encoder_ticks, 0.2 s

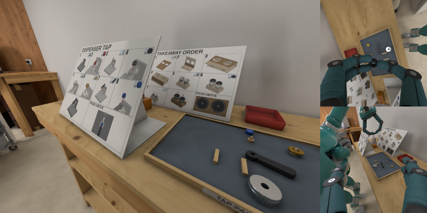R joints 21 60 29 117 133 -84 54, 335 -250 1169, 11 95 -29, 99 -13 -3, 126, tips 0 -75 146, 12 74 147, -12 74 147. L joints 141 58 -93 115 -64 69 -105, 386 25 1174, 29 -17 -94, -94 11 -31, 10, tips 0 15 129, 12 -11 130, -12 -13 131. Torso joints 474. Base. Head 48 22. Camera 170 68 1064, 62 69 -37, 74 -67 0
2284,2731,2379,3381,3561,1091,2661,126,0,-75,146,12,74,147,-12,74,147,3656,2713,985,3358,1322,2831,851,10,0,15,129,12,-11,130,-12,-13,131,474,0,0,2048,2593,2297

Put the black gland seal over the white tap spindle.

2286,2732,2382,3382,3562,1091,2662,126,0,-75,146,12,74,147,-12,74,147,3701,2834,958,3427,1289,2846,974,0,0,13,128,12,-9,129,-12,-9,129,473,0,0,2048,2593,2297
